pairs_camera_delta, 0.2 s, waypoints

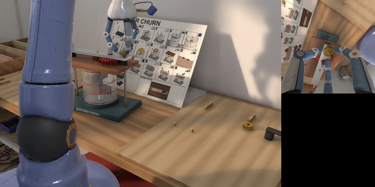R -52 -144 971, 1 92 40, -65 31 -70, 36, tips 0 -26 147, 23 13 147, -23 13 146. Base. Camera 475, -1 -92 -39

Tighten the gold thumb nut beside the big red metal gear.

position x=+0 y=+7 z=+3 rotation rx=+0.0 ry=-0.2 rz=-0.1 grip=+1 thumb thumb_x=+0 thumb_y=+0 thumb_z=+0 index index_x=+0 index_y=+0 index_z=+0 middle middle_x=+0 middle_y=+0 middle_z=+0 | base forward=+0 left=+0 turn_left=+0.0
